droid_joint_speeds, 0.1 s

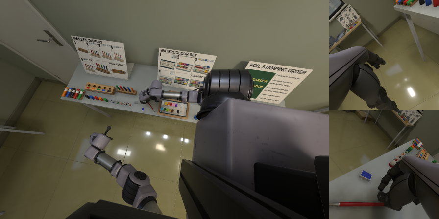R joints -15 23 99 35 -49 -21, 388 -360 41, 0 0 -100, 94 33 0, 0, tips 16 39 122, 21 55 123, 5 44 69, -11 40 61, -27 37 55. L joints 34 -17 40 154 40 -160, 621 -24 59, 0 0 -100, -100 0 0, 96, tips 15 12 123, 26 -105 124, 5 -106 125, -16 -106 122, -40 -102 103. Torso joints 653. Base. Camera 170 -51 887, 6 -31 -95, -98 -19 0

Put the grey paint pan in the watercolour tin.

[0.56, -0.35, -0.52, -0.71, 0.04, 0.62, 0.76, -0.001, -0.044, 0.002, 0.002, 0.038, 0.003, 0.000, 0.000, 0.013, 0.000, 0.000, 0.009, 0.000, 0.000, 0.011, -0.01, 0.00, 0.01, 0.00, 0.00, 0.00, 0.00, 0.000, 0.000, 0.000, 0.000, 0.000, 0.000, 0.000, 0.000, 0.000, 0.000, 0.000, 0.000, 0.000, 0.000, 0.000, 0.000, 0.000, 0.000, 0.00]
